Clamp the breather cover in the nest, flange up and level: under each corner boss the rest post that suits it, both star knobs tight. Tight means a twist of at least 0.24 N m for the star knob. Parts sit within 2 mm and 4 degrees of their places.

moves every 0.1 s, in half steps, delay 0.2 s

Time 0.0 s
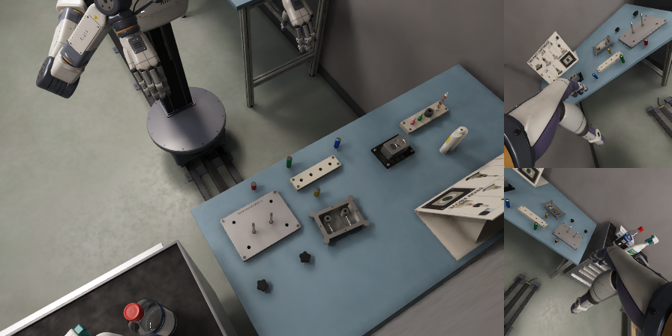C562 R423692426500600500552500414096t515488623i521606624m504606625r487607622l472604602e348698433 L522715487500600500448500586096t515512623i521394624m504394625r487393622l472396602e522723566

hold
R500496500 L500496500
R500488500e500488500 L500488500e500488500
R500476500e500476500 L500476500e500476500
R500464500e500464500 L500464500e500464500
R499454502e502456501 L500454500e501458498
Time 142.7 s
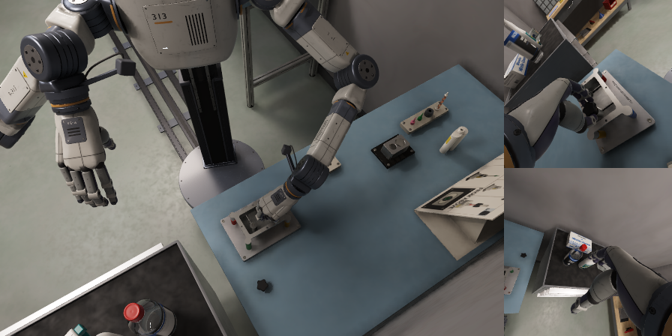C562 R425647329500600500516500401096t515488623i521606624m504606625r487607622l472604602e358653363 L503758352500600499596500529024t516472624i524433625m506433625r490457556l478458551e561699426

L499502497503580499500
L499502497501580498500
L498502499501580498500
L498502499501580498500
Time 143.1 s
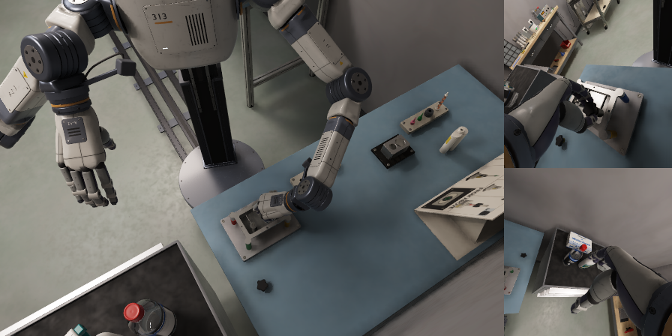C562 R425647329500600500516500401096t515488623i521606624m504606625r487607622l472604602e358653363 L503758351500600499596500472024t516472624i524433625m506433625r490457556l478458551e552698413

L496502498501580498500
L498502499501566498500
L498502499501548498500
L498502499501528498500
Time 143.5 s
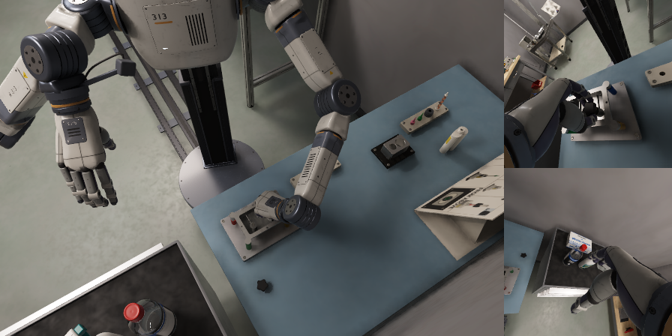C562 R425647328500600500516500401096t515488623i521606624m504606625r487607622l472604602e359653363 L503758351499600499566500425024t516472624i524433625m506433625r490457556l478458551e543695402

hold
hold
Lt499483495i499509498m500508497
Lt500493498i500503499m500503499
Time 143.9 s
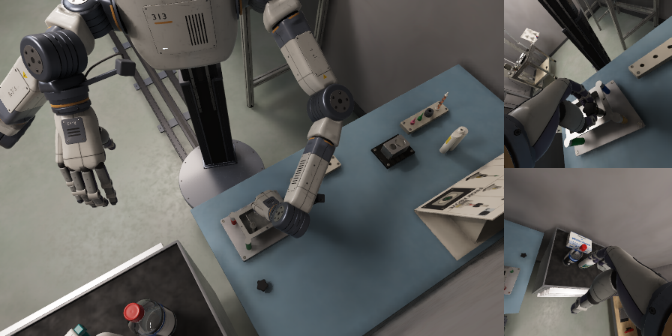C562 R425647329500600500516500401096t515488623i521606624m504606625r487607622l472604602e358653363 L503758351499600500552500415024t516472624i524433625m506433625r490457556l478458551e541694400

Lt500501500i500499500m500499500
Lt500503500i500497500m500497500
Lt500505500i499495500m500495500
Lt499513500i499488500m500488500r500500503l500501501
L500500500i500491500m500491500r500501504l501502505
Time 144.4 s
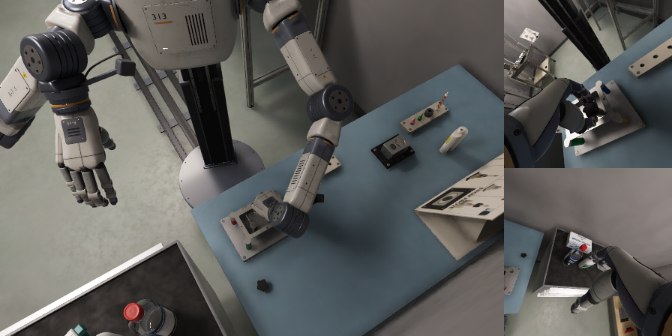C562 R425647328500600500516500401096t515488623i521606624m504606625r487607622l472604602e358653363 L502759351500600500552500415031t516475624i524429625m506430625r490457556l478458551e541694400

Lt499508500r500502507l501501504
Lt500502500l501501506
Lr500500503
Lr500500502l500501504
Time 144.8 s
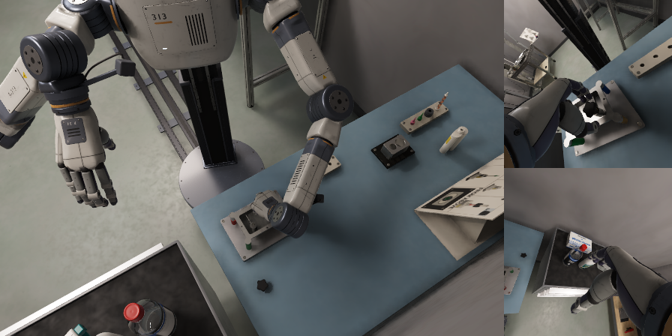C562 R425647328500600500516500401096t515488623i521606624m504606625r487607622l472604602e358653363 L502759351500600500552500415051t515486624i524421625m506421625r490459562l479460555e541694400

Lr500500502l500500502
L500500500500498500500r500501502
L500500500500484500500
L502500501500464500500r500501501
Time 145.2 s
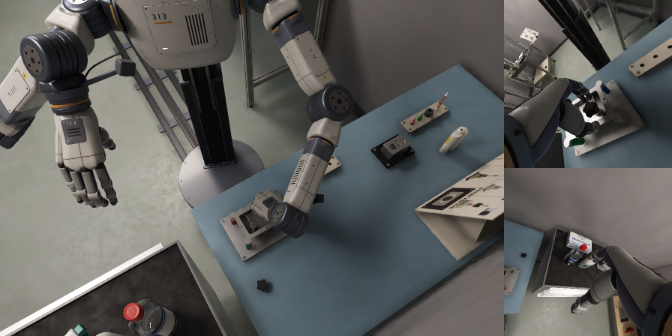C562 R425647328500600500516500401096t515488623i521606624m504606625r487607622l472604602e358653363 L502759351500600500553500415050t515486624i524421625m506421625r490459565l478461559e541694400

L502500501500438500500e540508538
L501500503500418500500
L502500501500408500500
L502500501499404502500
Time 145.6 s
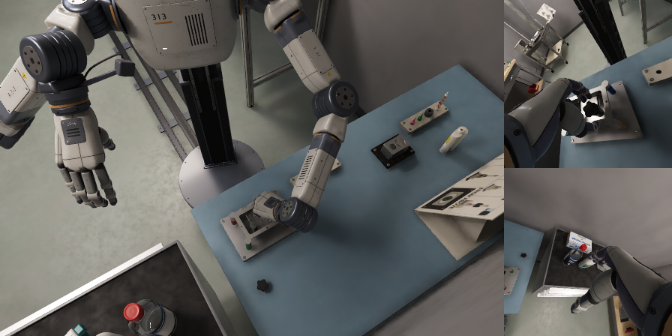C562 R425647328500600500516500401096t515488623i521606624m504606625r487607622l472604602e358653363 L502759351501600500582499443050t515486624i524420625m506421625r490460566l478461559e548696407

L499500502497404501500
L499500502497406501500
L499500502497406501500
L499500502499406502500
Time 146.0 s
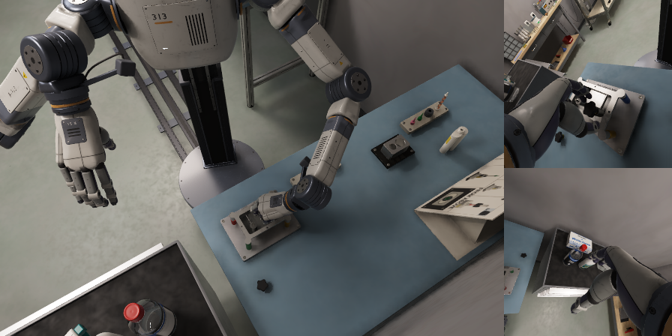C562 R425647328500600500516500401096t515488623i521606624m504606625r487607622l472604602e358653363 L502759351501600500600499508050t515486624i524420625m506421625r490460566l478461559e558700423

L499500502499406502500
L497500501497410501500e507520556
L497500503498410499500e485540552
L497500501500408500500
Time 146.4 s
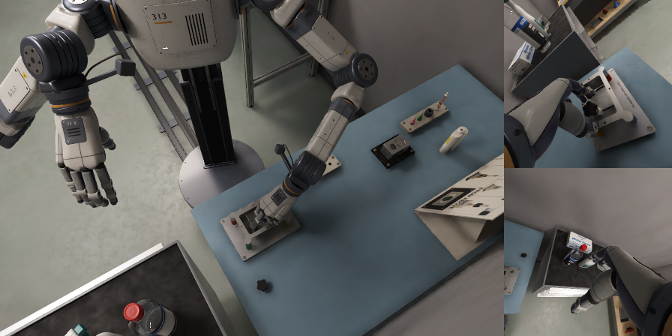C562 R425647328500600500516500401096t515488623i521606624m504606625r487607622l472604602e358653363 L502759352500600500573500568050t515486624i524420625m506421625r490460566l478461559e563702436

L498500499498406499500
L498500499498404499500
L498500499499404497500
L498500499499406497500
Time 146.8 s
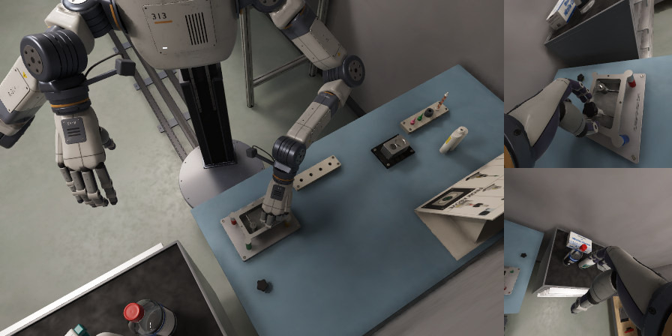C562 R425647329500600500516500401096t515488623i521606624m504606625r487607622l472604602e358653363 L502758352500600500514500599050t515486624i524420625m506421625r490460566l478461559e554714444

L498500499499406497500
L498502499501406498500
L498502499501406498500
L497502501501404498500t500496500i500503500m500503500e396528457
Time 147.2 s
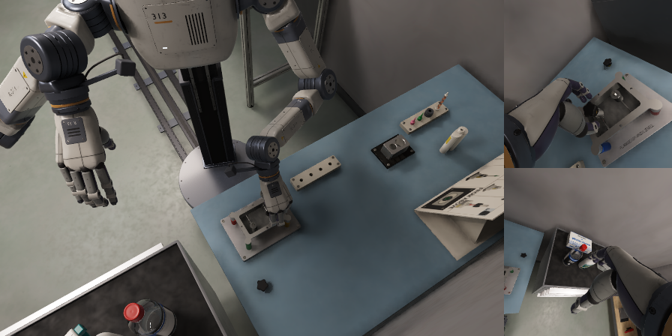C562 R425647328500600500516500401096t515488623i521606624m504606625r487607622l472604602e358653363 L502758351500600499449500586050t515486624i524420625m506421625r490460566l478461559e534726442

L497500501501420498500t500495500i500502500m500502500
L498500499503440497500t500498500i500502500
L498500499503464497500t500495500i499503500m500502500
Lt500499500i500502500
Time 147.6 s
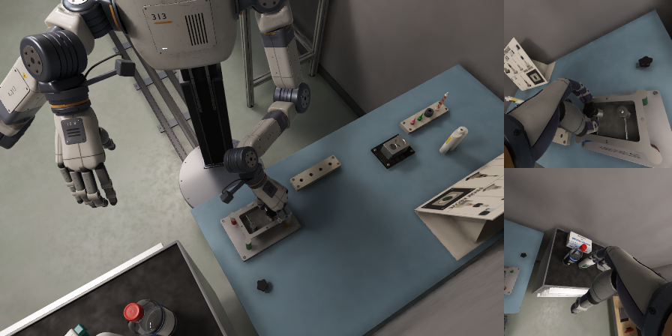C562 R425647328500600500516500401096t515488623i521606624m504606625r487607622l472604602e358653363 L502759351500600499410500544045t515482624i524422625m506423625r490460566l478461559e517730435

Lt500494499i500503500m500503500r500500499
Lt500499500r500499500
Lt500498500i500504500m500504500
Lt500496500i500502500m500502500
